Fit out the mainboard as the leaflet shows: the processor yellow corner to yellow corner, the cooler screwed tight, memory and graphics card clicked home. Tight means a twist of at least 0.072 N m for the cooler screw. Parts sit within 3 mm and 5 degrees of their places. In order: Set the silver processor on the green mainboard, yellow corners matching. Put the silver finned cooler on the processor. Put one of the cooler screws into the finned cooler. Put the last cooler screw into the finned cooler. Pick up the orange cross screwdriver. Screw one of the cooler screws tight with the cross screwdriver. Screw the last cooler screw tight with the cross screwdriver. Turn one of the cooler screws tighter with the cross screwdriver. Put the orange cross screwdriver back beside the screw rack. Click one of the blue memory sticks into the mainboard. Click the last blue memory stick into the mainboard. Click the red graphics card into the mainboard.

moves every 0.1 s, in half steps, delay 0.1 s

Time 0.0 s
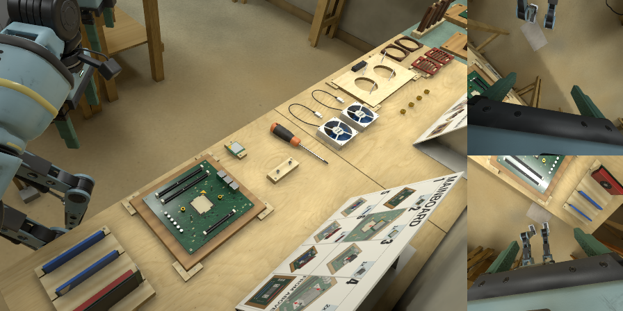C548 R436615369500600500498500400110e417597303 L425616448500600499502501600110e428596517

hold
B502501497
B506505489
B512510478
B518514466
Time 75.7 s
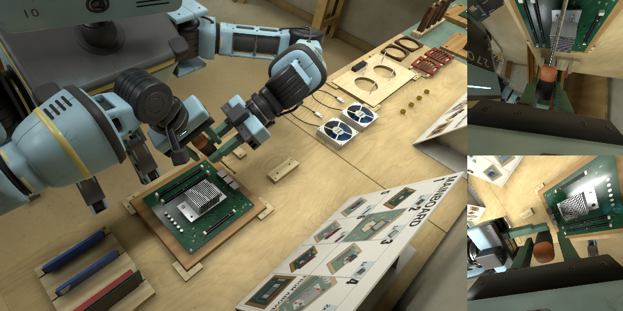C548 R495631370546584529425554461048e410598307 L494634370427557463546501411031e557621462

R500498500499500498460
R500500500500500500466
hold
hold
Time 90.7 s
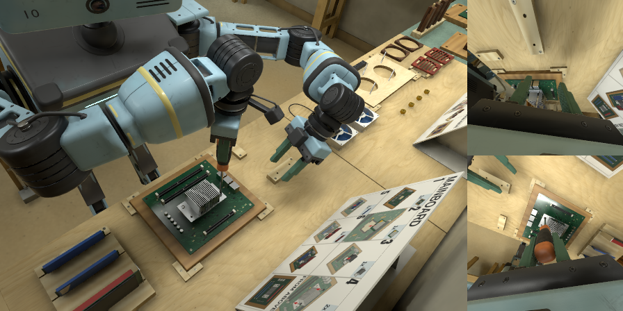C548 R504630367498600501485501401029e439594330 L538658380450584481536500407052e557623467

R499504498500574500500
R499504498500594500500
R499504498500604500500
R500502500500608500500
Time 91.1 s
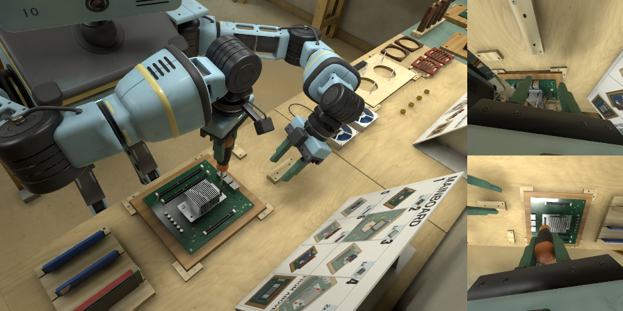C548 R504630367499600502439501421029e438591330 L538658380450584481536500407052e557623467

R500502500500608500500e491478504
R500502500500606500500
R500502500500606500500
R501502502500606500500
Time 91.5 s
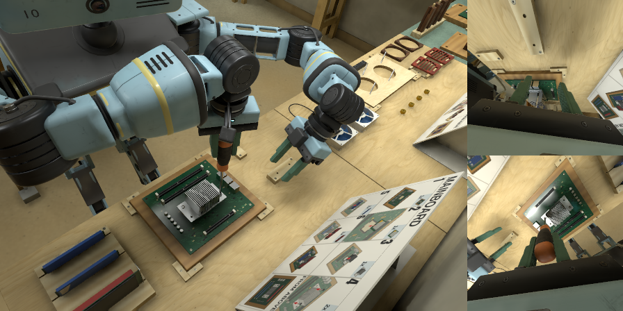C548 R503630367501600503401501487029e436587330 L538658380450584481536500407052e557623467

R502502499500606500500e492472510
R502504499500606500500
R500504500500606500500
R500504500498604501500
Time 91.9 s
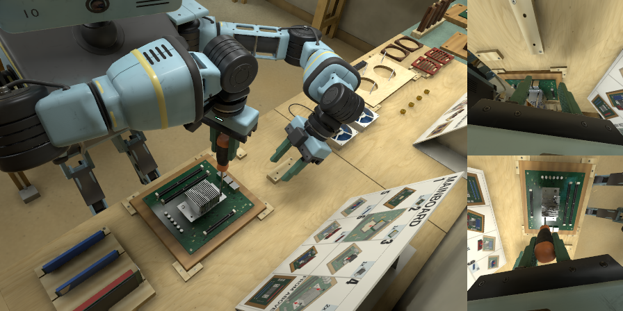C548 R503630367502600502421500561029e434582332 L538658380450584481536500407052e557623467

R500504500498606501500e492470517
R499504498498606501500
R499504498498606501500
R499504498498604501500
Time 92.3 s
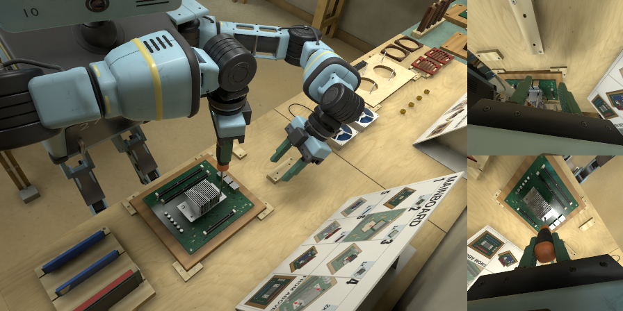C548 R503630367503600500488500599029e432576335 L538658380450584481536500407052e557622467

R500504500498606501500e494470528
R500506500498606501500
R500506500498602501500
R500506500498600501500e503494512
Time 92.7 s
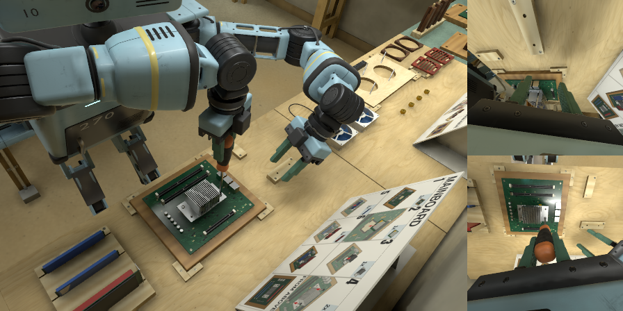C548 R503630367502600499561500579029e431570340 L538658380450584481536500407052e557623467

R502506499498604501500e508512497
R501506497500602500500e509518489
R501504497500586500500e508520487
R501504497500564500500e507520486
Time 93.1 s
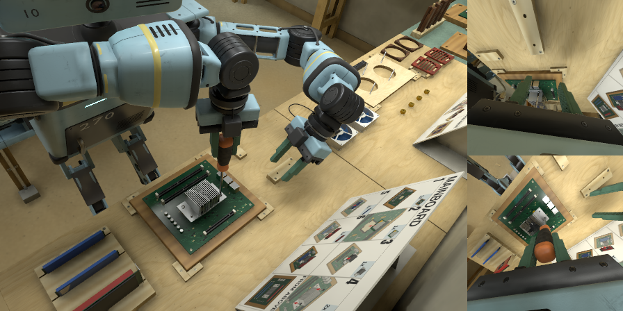C548 R503630367500600498599500515029e432571340 L538658380450584481536500407052e557623467

R499500498498534501500e507518488
R499494498
R499490498
R499488498
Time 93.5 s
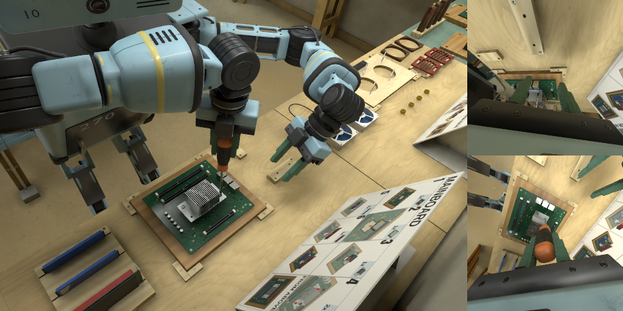C548 R503630367499600498599500486029e433574338 L539658380450584481536500407052e557623467

R500492500500480500500
R500496500500458500500
R502500499500430500500
R501500502500408500500
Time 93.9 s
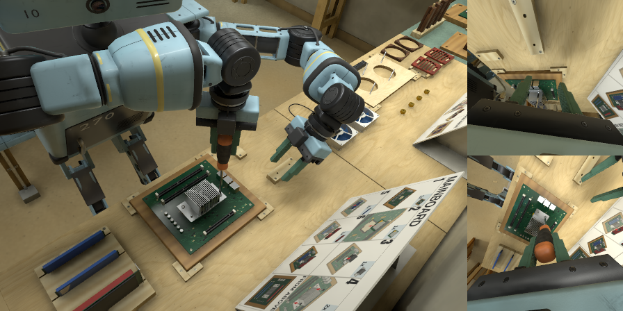C548 R503628367499600497600501501029e433574338 L539658380450584481536500407052e557623467

R500500500500396500500
R500500500500394500500
R500502500500394500500
R500500500500394500500
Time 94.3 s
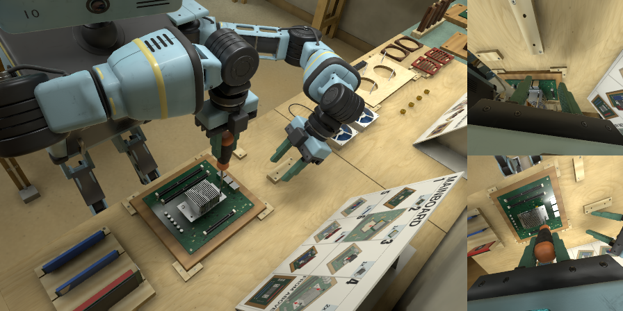C548 R503628367501600498574501567029e434580334 L539658380450584481536500407052e557623467

R500500500500396500500e502516489
R500500500500394500500
R501500502500394500500
R501502502500394500500e506520494
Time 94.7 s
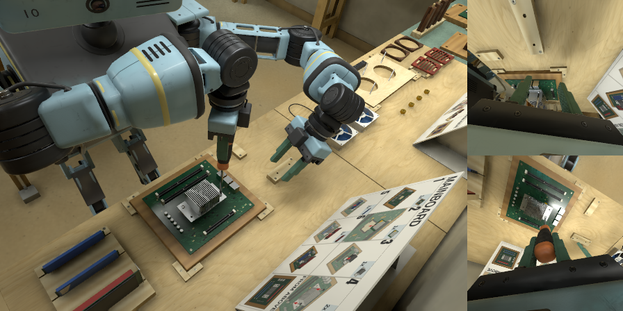C548 R503628367503600499505501600029e435584331 L539658380450584481536500407052e557623467

R501500502500394500500
R500500500500394500500
R500498500500394500500
R500500500500394500500
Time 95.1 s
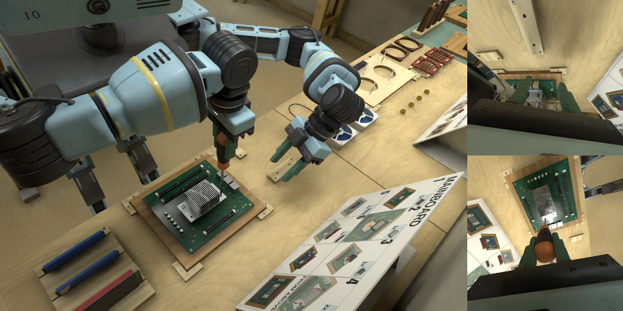C548 R504628367503600501433501574029e436589330 L539658380450584481536500407052e557623467

R500500500498396501500
R500500500498396501500e506508501
R500500500500394500500e499492503 L500500500
R500500500501394502500
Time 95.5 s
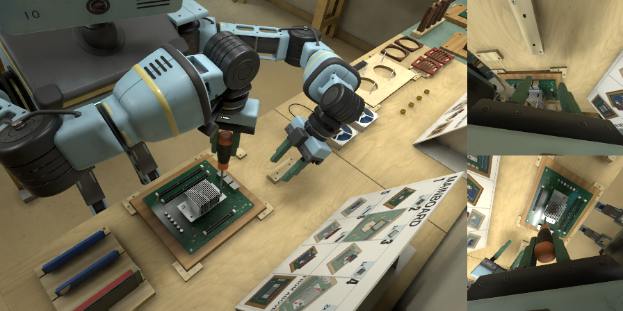C548 R504628367501600502400501506029e438593329 L539658380450584481536500407052e557623467

R500500500500394500500e502498503
R500500500500394500500e499490503
R499498498500394500500
R498500501500396500500e501494504
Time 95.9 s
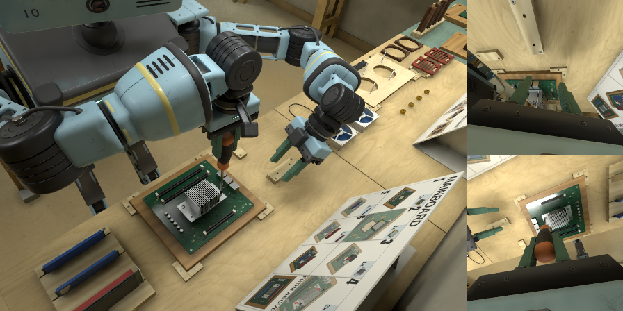C548 R504628367499600502425501434029e438591330 L539658380450584481536500407052e557622467

R500502500500414500500e499490506
R500498500500438500500
R500500500500464500500
R502506499
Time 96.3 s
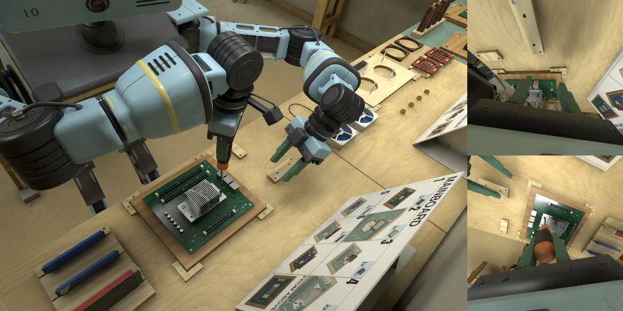C548 R504628367498600501479501402029e438590331 L539658380450584481536500407052e557622467

R501508502
R500508500
R500506500500500500500
R499504498
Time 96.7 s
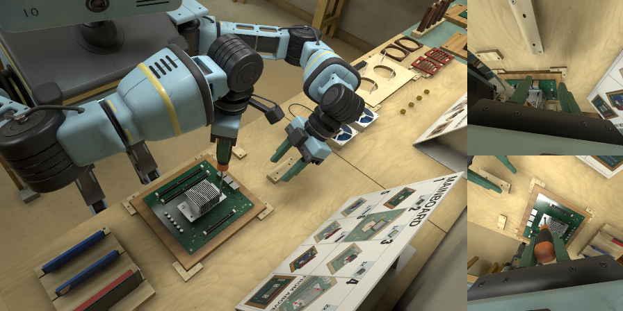C548 R504630367498600501485501401029e439591330 L539658380450584481536500407052e557622467

hold
hold
R502502499498522501500
R502502499498548501500
